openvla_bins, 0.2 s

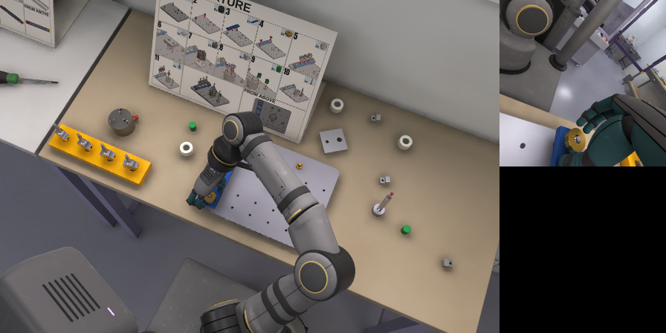R -89 67 1121, -1 37 93, -78 58 -24, 41, tips 13 13 105, 18 66 105, 3 66 105. Base. Camera 1126, 1 -38 -93

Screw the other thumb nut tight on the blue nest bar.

128 128 128 128 128 128 96 128 133 128 128 124 128 128 124 128 128 128 128
